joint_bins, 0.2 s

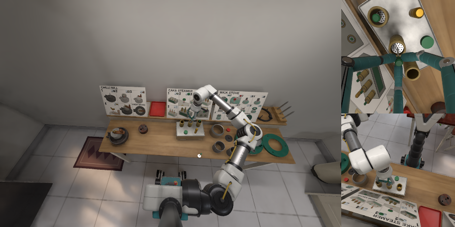R joints 93 41 -84 84 -87 97 100, 569 -160 241, -2 3 -100, -55 83 4, 9, tips 0 -10 199, 10 6 199, -10 6 199. Torso joints 383. Base. Camera 66 -4 1094, 54 3 -84, 5 -100 0

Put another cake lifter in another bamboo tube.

126 128 128 128 127 126 128 0 128 128 128 128 128 128 128 128 128 128 128 128 128
